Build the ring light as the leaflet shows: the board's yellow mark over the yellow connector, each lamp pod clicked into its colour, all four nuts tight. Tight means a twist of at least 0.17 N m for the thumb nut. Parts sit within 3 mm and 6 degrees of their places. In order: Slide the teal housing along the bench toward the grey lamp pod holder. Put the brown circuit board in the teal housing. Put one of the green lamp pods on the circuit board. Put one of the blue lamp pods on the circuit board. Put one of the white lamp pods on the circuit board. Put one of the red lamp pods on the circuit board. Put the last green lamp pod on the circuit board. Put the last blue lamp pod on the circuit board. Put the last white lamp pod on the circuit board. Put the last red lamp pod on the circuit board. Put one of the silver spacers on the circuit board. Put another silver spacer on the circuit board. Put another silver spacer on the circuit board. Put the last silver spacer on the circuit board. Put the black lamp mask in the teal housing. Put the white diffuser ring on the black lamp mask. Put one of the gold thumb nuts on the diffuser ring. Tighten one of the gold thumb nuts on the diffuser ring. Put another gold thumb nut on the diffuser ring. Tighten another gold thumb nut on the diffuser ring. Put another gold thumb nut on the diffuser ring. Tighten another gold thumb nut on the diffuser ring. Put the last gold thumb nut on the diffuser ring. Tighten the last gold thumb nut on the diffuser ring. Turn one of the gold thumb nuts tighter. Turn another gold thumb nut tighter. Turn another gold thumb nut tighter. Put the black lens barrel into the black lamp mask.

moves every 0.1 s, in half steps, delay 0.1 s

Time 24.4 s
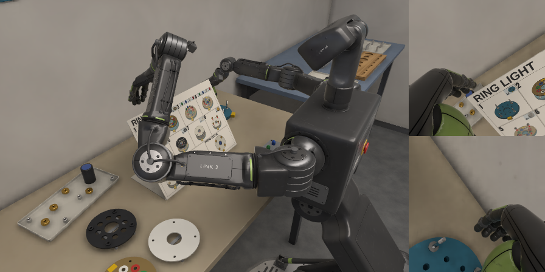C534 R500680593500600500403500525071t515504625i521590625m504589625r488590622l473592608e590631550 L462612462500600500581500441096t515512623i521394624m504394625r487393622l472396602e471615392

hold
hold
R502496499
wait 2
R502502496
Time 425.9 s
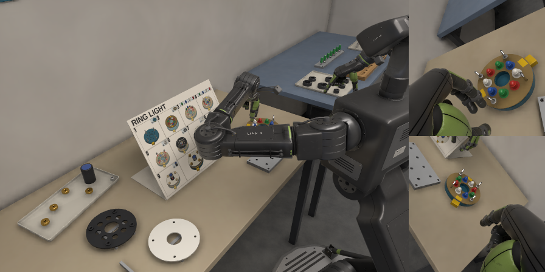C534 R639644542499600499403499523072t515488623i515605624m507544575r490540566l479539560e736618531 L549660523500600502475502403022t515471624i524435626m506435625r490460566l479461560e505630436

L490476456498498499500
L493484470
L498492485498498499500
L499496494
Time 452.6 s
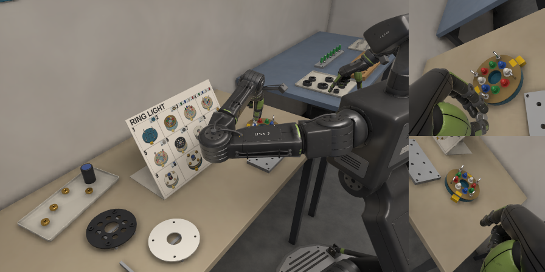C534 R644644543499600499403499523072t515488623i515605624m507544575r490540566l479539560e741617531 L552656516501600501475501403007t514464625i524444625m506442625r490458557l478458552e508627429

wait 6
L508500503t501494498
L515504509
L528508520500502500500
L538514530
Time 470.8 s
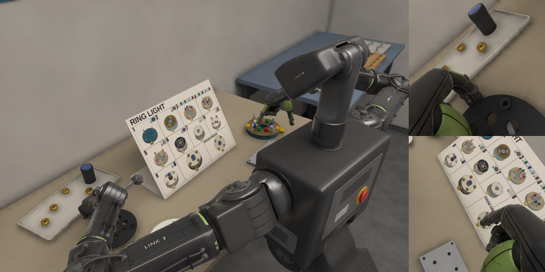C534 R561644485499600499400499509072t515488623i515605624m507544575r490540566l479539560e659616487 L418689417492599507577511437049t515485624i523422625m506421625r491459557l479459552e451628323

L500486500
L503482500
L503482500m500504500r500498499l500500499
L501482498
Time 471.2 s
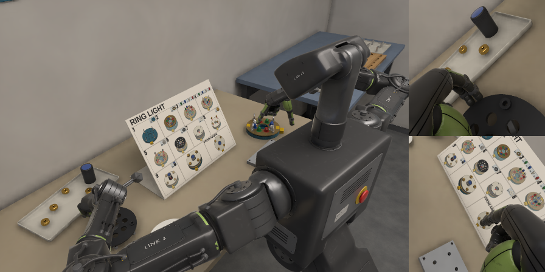C534 R561644485499600499400499509072t515488623i515605624m507544575r490540566l479539560e659616487 L418686418492599507577511437049t515485624i523422625m506421625r490458556l478458552e451627323

L500480500
L502482501
L503488500
hold
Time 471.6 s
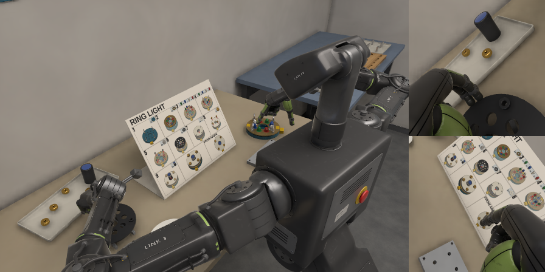C534 R561644485499600499400499509072t515488623i515605624m507544575r490540566l479539560e659616487 L418683418492599508577511437049t515485624i523422625m506421625r490457556l478458551e451627322

L500496500
hold
hold
Lt499491499i500504500
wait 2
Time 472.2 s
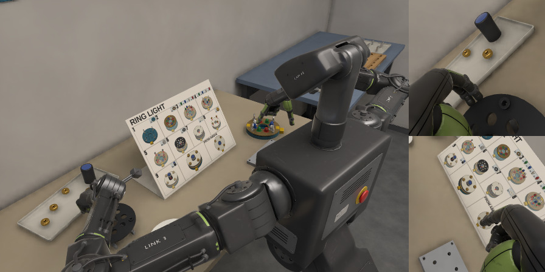C534 R561644485499600499400499509072t515488623i515605624m507544575r490540566l479539560e659616487 L418683418492599507577511437049t515485624i523422625m506421626r490457556l478458551e451627322

hold
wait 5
Lt501491500
hold
hold
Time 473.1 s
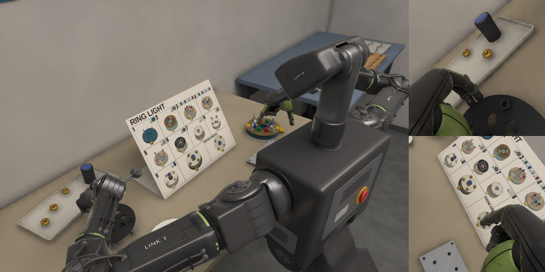C534 R561644485499600499400499509072t515488623i515605624m507544575r490540566l479539560e659616487 L418683418492599507577511437049t514485624i524422625m506421626r490457556l478458551e451627322

hold
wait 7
L505490497
L509480495t502492499
L512470492
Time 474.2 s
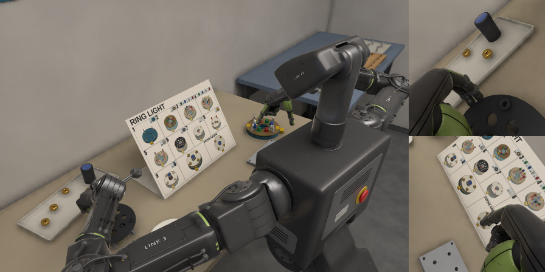C534 R561644485499600499400499509072t515488623i515605624m507544575r490540566l479539560e659616487 L418682417492599507577511437049t515485625i524422625m506421626r490457556l478458551e451626322

L515464489r500500501l500500501
L521464491t500492499
L527468499500502500500
L533474507500510500500l501500500
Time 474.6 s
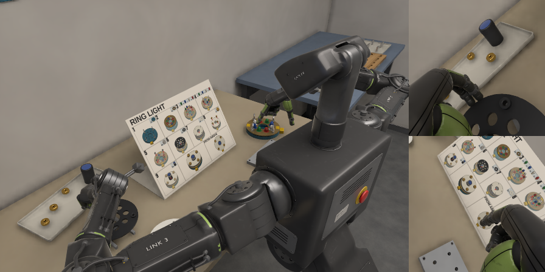C534 R561644485499600499400499509072t515488623i515605624m507544575r490540566l479539560e659616487 L422676416492599508577511437049t516486625i524421625m506422626r490457556l478458551e452624319

L540478515500520500500
L550482524498528499500
L558484530498530499500
L564484536500532500500
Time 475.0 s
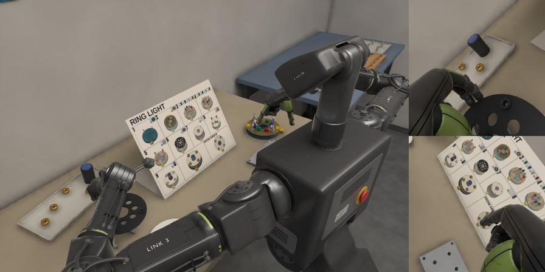C534 R561644485499600499400499509072t515488623i515605624m507544575r490540566l479539560e659616487 L431671419493599508567511427049t516486625i524422625m506422626r490457557l478458551e452623319

L564484538500532500500
L564484538501532498500
L564484536501532498500
L564484533500532500500
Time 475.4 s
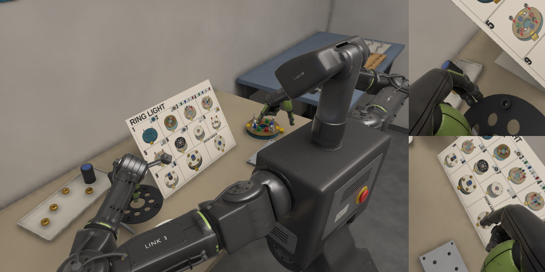C534 R561644485499600499400499509072t515488623i515605624m507544575r490540566l479539560e659616487 L445668427495599510548511413049t516486625i524422625m506422626r490457557l478458551e450625324

L564486533500532500500
L561486533500530500500e486504535
L561484533500530500500
L561484536500532500500
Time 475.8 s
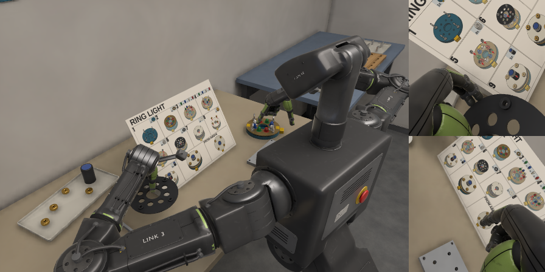C534 R561644485499600499400499509072t515488623i515605624m507544575r490540566l479539560e659616487 L459665434497599511525511404049t516486625i524422625m506422626r490457557l478458551e447627331

L560486535500530497500
L552486528500526497500
L544488522500522500500t499492499r500501500l500500501
L531492516500514500500
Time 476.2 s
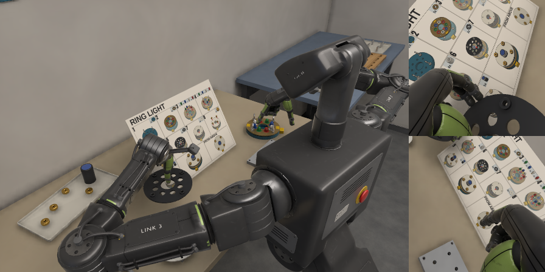C534 R561644485499600499400499509072t515488623i515605624m507544575r490540566l479539560e659616487 L472662441501599511503511401049t516486625i524422625m506422626r490457557l478458551e444629342

L519494508500508500500
hold
hold
L501498498
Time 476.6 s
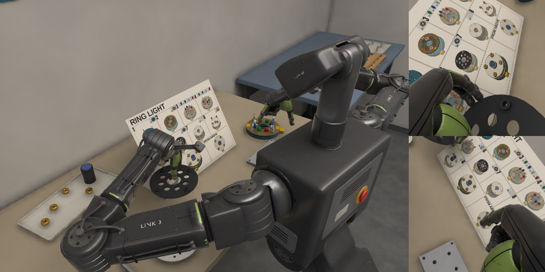C534 R561644485499600499400499509072t515488623i515605624m507544575r490540566l479539560e659616487 L477661444501599511496511401049t515486625i524422625m506421626r490458557l478458552e444629346

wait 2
B501495499
B501486497
B502476495
B503467493
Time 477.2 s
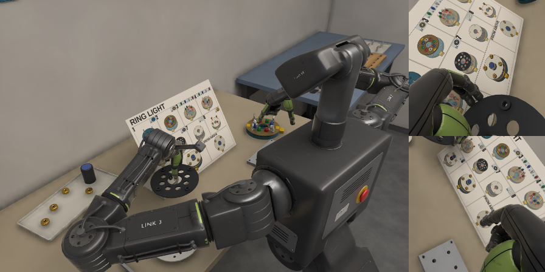C534 R562644486499600499400499510072t515488623i515605624m507544575r490540566l479539560e661616488 L478662445501599511496511401049t515486625i524422625m506421626r490458557l478458552e445630348

B504459492
B504452491
B505446489
B505442488
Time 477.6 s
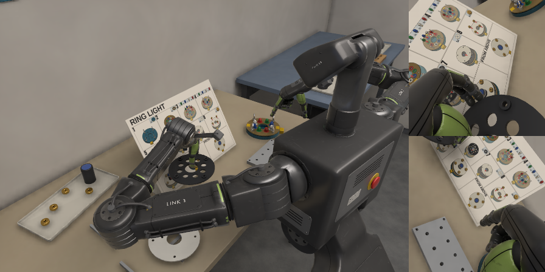C534 R578644499499600499401499512072t515488623i515605624m507544575r490540566l479539560e676616498 L493661460501599511493511401049t515486625i524422625m506421626r490458557l478458552e457630364

B505440488
B505439488
B506439488
Lt501492499 B505441488
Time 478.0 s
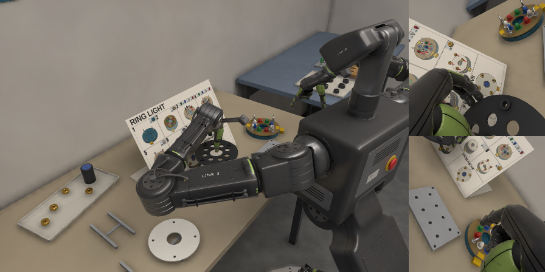C534 R601644517499600499401499516072t515488623i515605624m507544575r490540566l479539560e699616512 L515661482502599511489511401049t515486625i524422625m506421626r490458557l478458552e475630386

B505445488
B504451490
B504458492
B503465493
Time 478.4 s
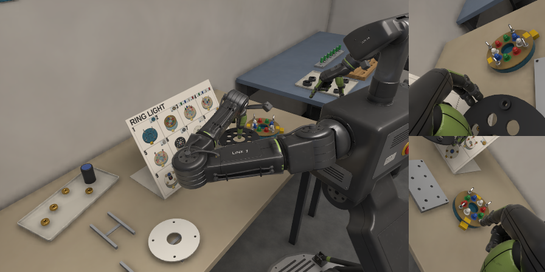C534 R624645534498600499402499519072t515488623i515605624m507544575r490540566l479539560e721616525 L536661501502599510486510402049t515486624i524422625m506422626r490458557l478458552e493630407

B503474494
B502483496
hold
hold
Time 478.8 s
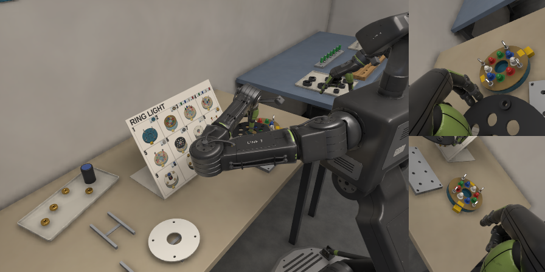C534 R635645541498600499402499521072t515488623i515605624m507544575r490540566l479539560e732616531 L547661510502599510484510402049t515486624i524422625m506422626r490458557l478458552e502629416

hold
L499498497
hold
hold
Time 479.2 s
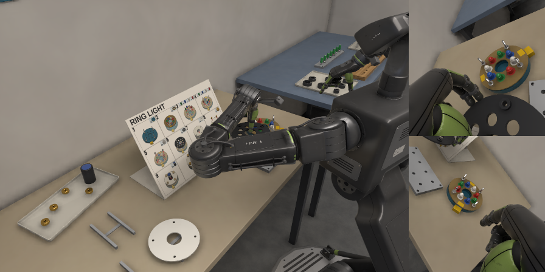C534 R634644540499600500402499521072t515488623i515605624m507544575r490540566l479539560e732616531 L546661510502599511484511402049t515486624i524422625m506422626r490458557l478458552e502630417

hold
hold
hold
hold
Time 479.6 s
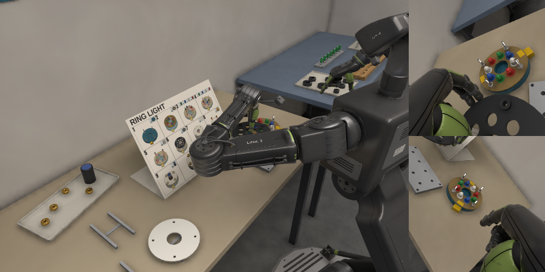C534 R635644541499600499402499521072t515488623i515605624m507544575r490540566l479539560e732616531 L546661510502599510484511402049t515486624i524422625m506422626r490458557l478458552e502630417

hold
hold
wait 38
Lt502492499
hold
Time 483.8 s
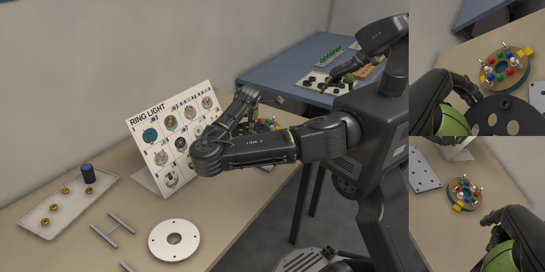C534 R635644541499600499402499521072t515488623i515605624m507544575r490540566l479539560e732616531 L546661510502599510484511402049t515486624i524422625m506422626r490458557l478458552e502630417

hold
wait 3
Lt499492499
hold
hold
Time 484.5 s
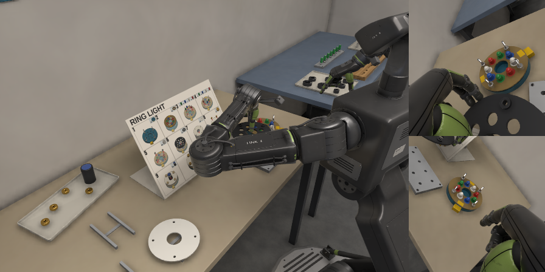C534 R635644541499600499402499521072t515488623i515605624m507544575r490540566l479539560e732616531 L546661510502599510484511402049t516486624i524422625m506422626r490458557l478458552e502630417

hold
hold
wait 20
L504498505
L509500515
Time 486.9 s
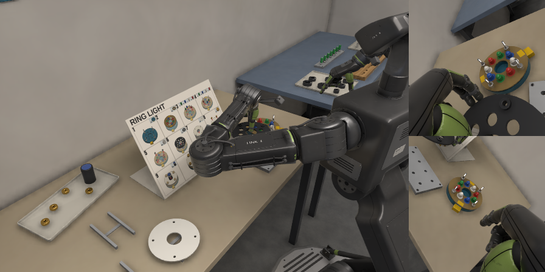C534 R635644541499600499402499521072t515488623i515605624m507544575r490540566l479539560e732616531 L546661510502599510484511402049t515486624i524422625m506422626r490458557l478458552e502630417

L514504533
L520506549501502503500
L527508561
L530510567501502503500
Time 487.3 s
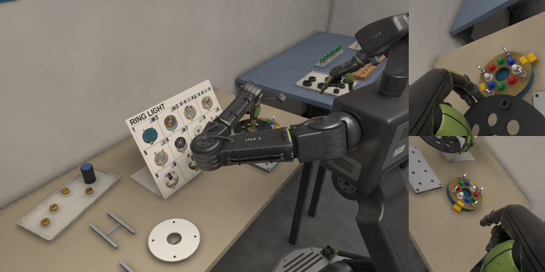C534 R635644541499600499402499521072t515488623i515605624m507544575r490540566l479539560e732616531 L550663519501599511483511402049t515486624i524422625m506422626r490458557l478458552e502632426

L529508572501502503500
L528506571501502503500
L529506569501502503500
L532506569501502503500
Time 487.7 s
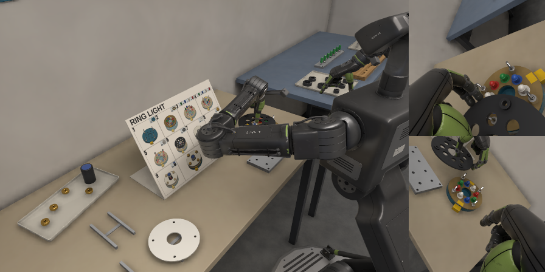C534 R635644541499600499402499521072t515488623i515605624m507544575r490540566l479539560e732616531 L556665535500599510482510402049t515486624i524422625m506422626r490458557l478458552e507635444

L532508569501502503500
L530508567501502503500e534498565
L526508562
L523508553502502501500
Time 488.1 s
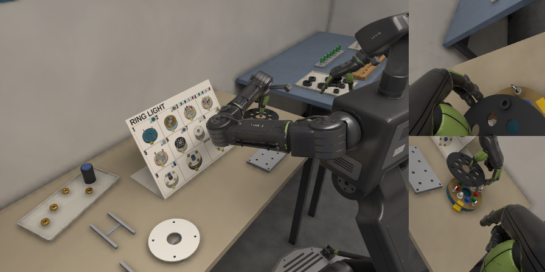C534 R635644541499600499402499521072t515488623i515605624m507544575r490540566l479539560e732616531 L563668551498600509480509402049t515486624i524422625m506422626r490458557l478458552e514635460

L516510537503502502500
L511512524
L507516514
L508520510500500500500
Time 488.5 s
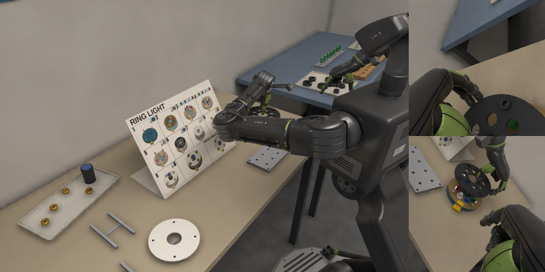C534 R635644541499600499402499521072t515488623i515605624m507544575r490540566l479539560e732616531 L567671559497599510479510403049t515486624i524422625m506422626r490458557l478458552e520636467

L506520506
L503514502
L503506499t499493500
L501500498
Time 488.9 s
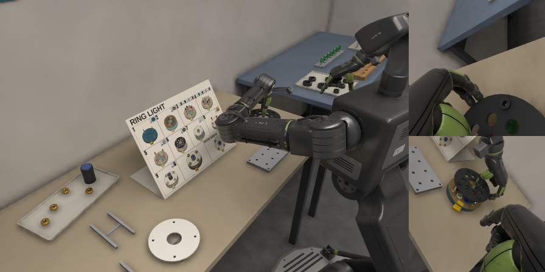C534 R635644541499600499402499521072t515488623i515605624m507544575r490540566l479539560e732616531 L568675561497599510479509403049t515486624i524422625m506422626r490458557l478458552e521638469

hold
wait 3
L498496496
hold
hold
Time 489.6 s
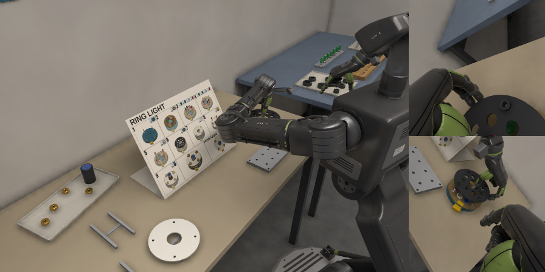C534 R635644541499600499402499521072t515488623i515605624m507544575r490540566l479539560e732616531 L568675561497599510479509403049t514486625i524422625m506422626r490458557l478458552e522639469

Lt501492499i500503500
hold
hold
hold
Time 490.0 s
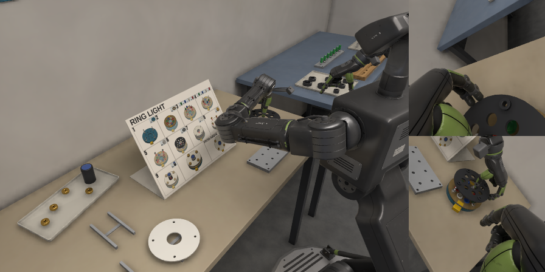C534 R635644541499600499402499521072t515488623i515605624m507544575r490540566l479539560e732616531 L568675561497599510479509403049t515486625i524422626m506422626r490458557l478458552e521639469

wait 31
Lt502492499i500504499
hold
hold
hold
hold
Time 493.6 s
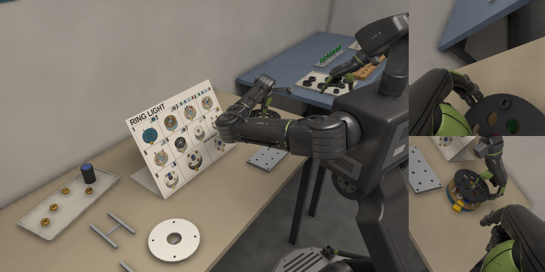C534 R635644541499600499402499521072t515488623i515605624m507544575r490540566l479539560e732616531 L568675561497599510479509403049t516486625i524422625m506422626r490458557l478458552e521639469

hold
Lt499493499
hold
hold
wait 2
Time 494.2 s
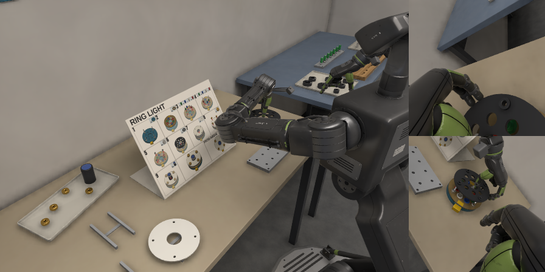C534 R635644541499600499402499521072t515488623i515605624m507544575r490540566l479539560e732616531 L568675561497599510479509403049t515486624i524422625m506422626r490458557l478458552e521639469

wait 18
L499498497
L499500497499500502500
L502502497
L504502498499498504500
L504504498
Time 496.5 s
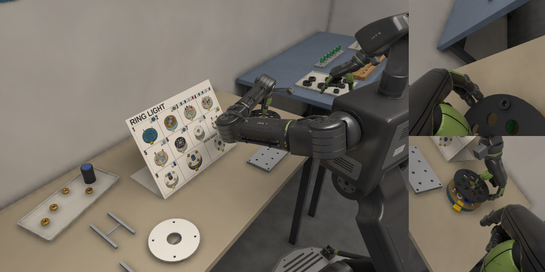C534 R635644541499600499402499521072t515488623i515605624m507544575r490540566l479539560e732616531 L568676561496599510479509403049t515486624i524422625m506422626r490458557l478458552e522639469

L502502497
L499504497
L497504498
L498504496
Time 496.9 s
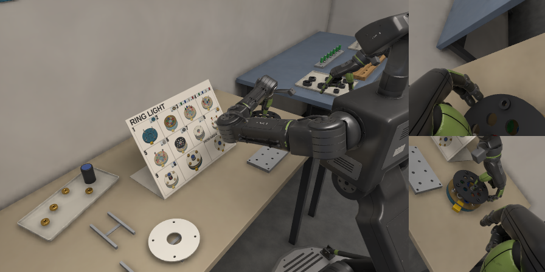C534 R635644541499600499402499521072t515488623i515605624m507544575r490540566l479539560e732616531 L568677561495599510479508402049t515486624i524422625m506422626r490458557l478458552e522639469

L499502497
L501502498
L501504498
L499504497
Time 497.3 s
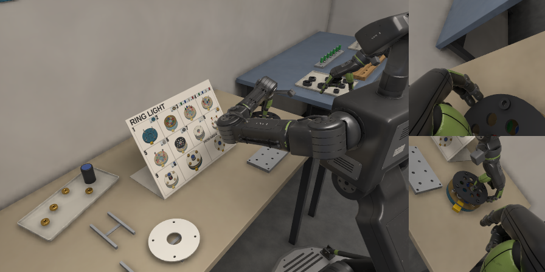C534 R635644541499600499402499521072t515488623i515605624m507544575r490540566l479539560e732616531 L568678561495599510479508402049t515486624i524422625m506422626r490458557l478458552e522640469

L498502496
L498500496
hold
hold
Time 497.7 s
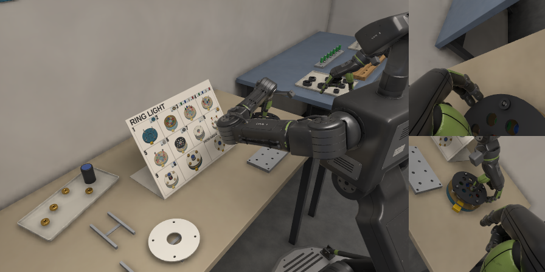C534 R635644541499600499402499521072t515488623i515605624m507544575r490540566l479539560e732616531 L568679561495599510479508402049t515486624i524422625m506422626r490458557l478458552e522640469

hold
L499498497
L499502497
L499504497
L499504497
L501504498
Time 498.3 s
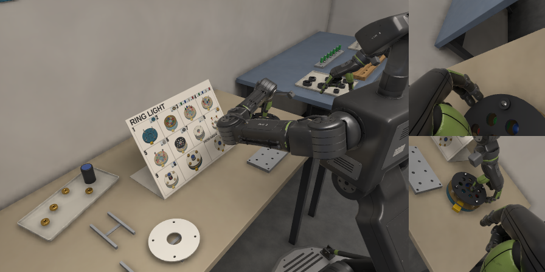C534 R635644541499600499402499521072t515488623i515605624m507544575r490540566l479539560e732616531 L568680561495599510479508402049t515486624i524422625m506422626r490458557l478458552e523641469

L501506498
L499506497
L499506497
L499506497
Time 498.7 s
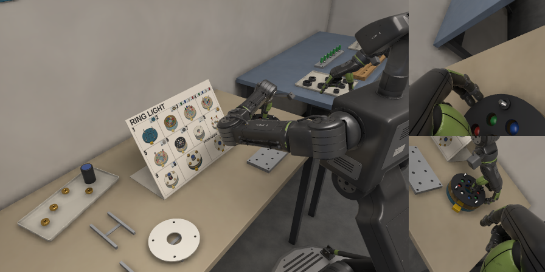C534 R635644541499600499402499521072t515488623i515605624m507544575r490540566l479539560e732616531 L568682561495599510479508402049t515486624i524422625m506422626r490458557l478458552e523642469

L501506496
hold
L499500497
hold
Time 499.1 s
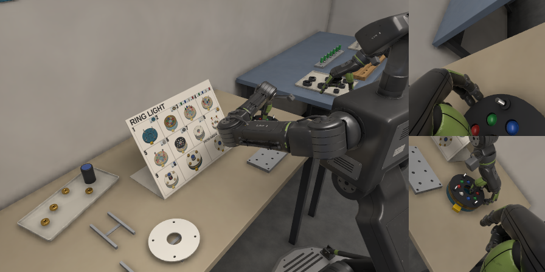C534 R635644541499600499402499521072t515488623i515605624m507544575r490540566l479539560e732616531 L568683561495599510479509402049t515486624i524422625m506422626r490458557l478458552e523643469

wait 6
Lt500495500i499502500m500502499
Lt500499500i500501500m500501500
Lt500502500i500498500m500498500
Lt500504500i500496500m500496500
Lt500504500i500496500m500496500
Lt500502500m500496500r500500501l500500501
Lm500498500r500501504l500500502
Ll501502505
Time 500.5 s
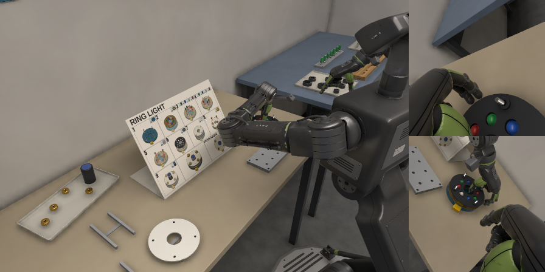C534 R635644541499600499402499521072t515488623i515605624m507544575r490540567l479539559e732616531 L568684561495599510479508402058t515490624i524418625m506417625r490458557l478458552e523643469

Ll500501503
Lr500502504
L499494497l500500502
L499486497r500501503e498488503
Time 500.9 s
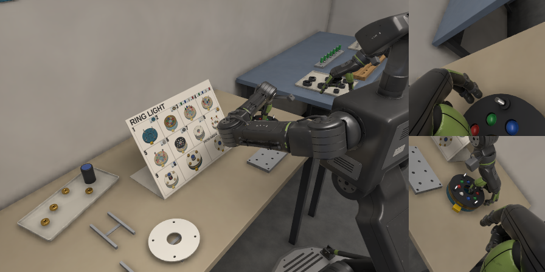C534 R635644541499600499402499521072t515488623i515605624m507544575r490540567l479539559e732616531 L568684561495599510479508402059t515490624i524417625m506416625r490459562l478460556e523643469

L499474497r500499503l501501503
L499460497
L499450494
L496450488500496500500
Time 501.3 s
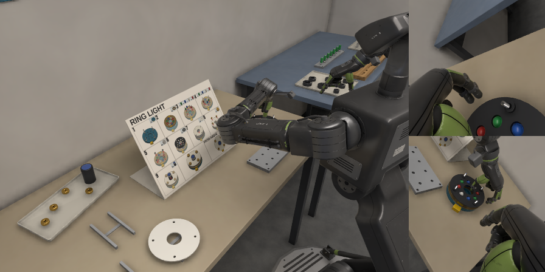C534 R635644541499600499402499521072t515488623i515605624m507544575r490540567l479539559e732616531 L568679561495599510479508402059t515490624i524417625m506416625r490460566l479461559e522640469

L489454473500490500500
L477464451498482499500
L466472432498476496500
L460478423496472495500e464488450
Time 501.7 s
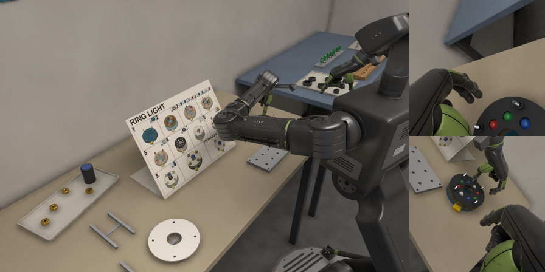C534 R635644541499600499402499521072t515488623i515605624m507544575r490540567l479539559e732616531 L566669555494599509487508401059t515490624i524417625m506416625r490460566l479461560e519636466

L459478420496470495500
L461476422496470495500
L461480422495470497500
L462480420495470497500
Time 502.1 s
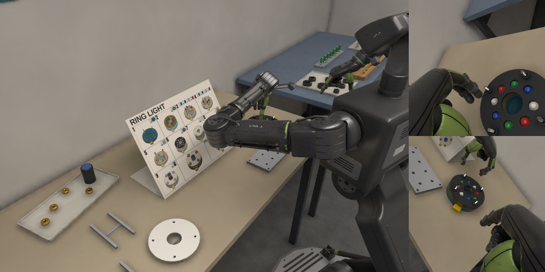C534 R635644541499600499402499521072t515488623i515605624m507544575r490540567l479539559e732616531 L557664539496600506509506401059t515490624i524417625m506416625r490460566l479461560e511634454

L463478421496470495500
L462476423496470495500
L462476427495472497500
L468480436497476498500e485480454
